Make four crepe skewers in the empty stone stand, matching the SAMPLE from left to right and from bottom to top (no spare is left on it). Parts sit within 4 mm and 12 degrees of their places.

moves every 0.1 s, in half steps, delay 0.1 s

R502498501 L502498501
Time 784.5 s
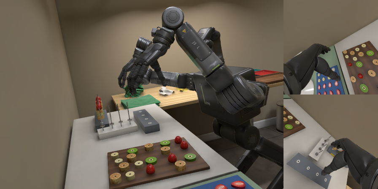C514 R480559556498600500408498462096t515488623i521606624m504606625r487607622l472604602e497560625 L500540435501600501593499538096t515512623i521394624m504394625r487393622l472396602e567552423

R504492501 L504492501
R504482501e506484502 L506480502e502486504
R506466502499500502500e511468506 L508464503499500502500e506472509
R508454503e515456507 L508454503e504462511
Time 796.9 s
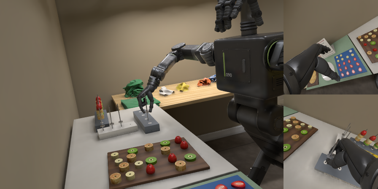C514 R496595540504593463404493473009t514530624i515564625m507545562r490543556l478542551e558530627 L558500391501600501593499537096t515512623i521394624m504394625r487393622l472396602e621511368

hold
hold
hold
hold
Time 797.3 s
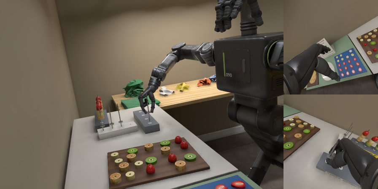C514 R497595539504593463405493471009t514530624i515564625m507545562r490543556l478542551e559529627 L558500391501600501593499537096t515512623i521394624m504394625r487393622l472396602e621511368

R500502500
R500508497
R500510497
R500508500
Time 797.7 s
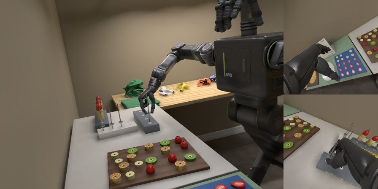C514 R498596539505593463405493471009t514530624i515564625m507545562r490543556l478542551e559529627 L558500391501600501593499537096t515512623i521394624m504394625r487393622l472396602e621511368

hold
hold
hold
R500502497
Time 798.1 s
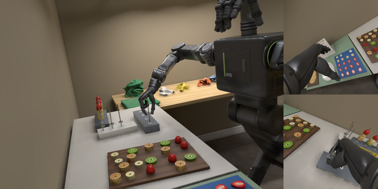C514 R498597539505593463405493471009t514530624i515564625m507545562r490543556l478542551e558530627 L558500391501600501593499537096t515512623i521394624m504394625r487393622l472396602e621511368

R500506497
R498506499
R498502499
hold
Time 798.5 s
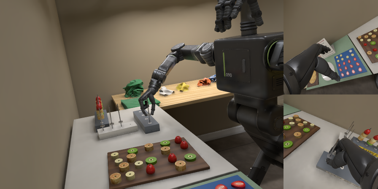C514 R497598539504593463405493471009t514530624i515564625m507545562r490543556l478542551e558530627 L558500391501600501593499537096t515512623i521394624m504394625r487393622l472396602e621511368

hold
R501504498
R501510498
R498518499t501507499i501493499
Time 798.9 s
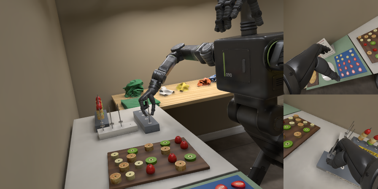C514 R498599539504593463405493471009t514530624i515564625m507545562r490543556l478542551e558530626 L558500391501600501593499537096t515512623i521394624m504394625r487393622l472396602e621511368

R498524499t501504499i501496499m500500501r500500501
R500522500m500500503r500500502l501499501
R500516500t501503499i501496499m500500502
R500510500t500501500i500499500m500500499r500500499l500500501
